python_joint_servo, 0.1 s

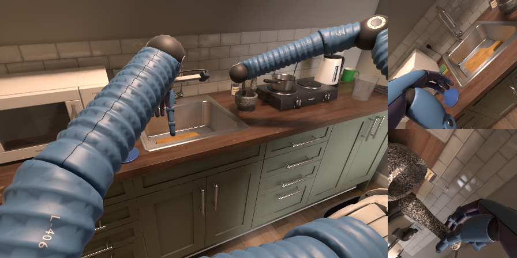R joints 134 7 -129 85 -129 96 -152, 885 -120 409, 16 -98 -10, 99 16 -1, 24, tips 15 20 145, 24 60 143, 7 59 143, -9 36 57. L joints 24 105 13 125 97 -75 38, 519 478 402, 0 0 -100, -100 0 0, 116, tips 15 27 139, 23 -111 142, 6 -111 142, -11 -112 137. Torso joints 240. Camera -56 623 711, 80 -33 -49, -38 -92 -1
right.servo_j([2.347, 0.130, -2.260, 1.488, -2.253, 1.682, -2.652])
right.gripper.move(0.024)
right.move_thumb(0.015, 0.020, 0.145)
right.move_index(0.024, 0.060, 0.143)
right.move_middle(0.007, 0.059, 0.143)
right.move_ring(-0.009, 0.036, 0.057)
left.servo_j([0.424, 1.836, 0.228, 2.178, 1.694, -1.311, 0.667])
left.gripper.move(0.116)
left.move_thumb(0.015, 0.027, 0.139)
left.move_index(0.023, -0.111, 0.142)
left.move_middle(0.006, -0.111, 0.142)
left.move_ring(-0.011, -0.112, 0.137)
torso.move(0.240)

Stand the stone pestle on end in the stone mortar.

right.servo_j([2.293, 0.094, -2.269, 1.380, -2.280, 1.630, -2.676])
right.gripper.move(0.010)
right.move_thumb(0.016, 0.047, 0.144)
right.move_index(0.022, 0.043, 0.136)
right.move_middle(0.005, 0.044, 0.135)
right.move_ring(-0.009, 0.035, 0.058)
left.servo_j([0.427, 1.835, 0.227, 2.179, 1.694, -1.313, 0.668])
